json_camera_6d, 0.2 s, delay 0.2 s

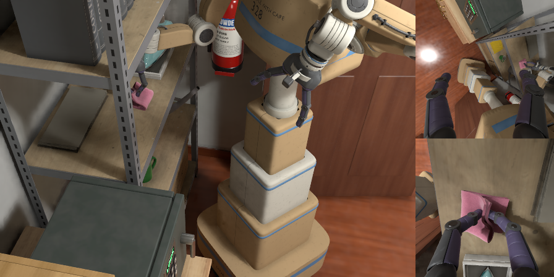R -271 -171 1877, -1 81 59, -98 -12 16, 2, tips 0 -10 147, 0 9 148. L 168 -90 1212, -38 53 76, -72 -68 12, 126, tips 0 75 146, 0 -74 147. Camera 2200, 1 -71 -70
{"right": {"position": [-0.271, -0.171, 1.877], "rotation": [-0.203, 0.579, -0.789, -0.979, -0.125, 0.160], "gripper": 0.002, "thumb": [0.000, -0.010, 0.147], "index": [0.000, 0.009, 0.148]}, "left": {"position": [0.168, -0.090, 1.212], "rotation": [-0.581, 0.497, -0.644, -0.719, -0.685, 0.121], "gripper": 0.126, "thumb": [0.000, 0.075, 0.146], "index": [0.000, -0.074, 0.147]}}

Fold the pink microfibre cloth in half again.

{"right": {"position": [-0.289, -0.172, 1.881], "rotation": [-0.214, 0.550, -0.808, -0.977, -0.097, 0.192], "gripper": 0.000, "thumb": [0.000, 0.000, 0.143], "index": [0.000, -0.006, 0.142]}, "left": {"position": [0.168, -0.089, 1.212], "rotation": [-0.581, 0.497, -0.644, -0.719, -0.685, 0.120], "gripper": 0.126, "thumb": [0.000, 0.075, 0.146], "index": [0.000, -0.074, 0.147]}}
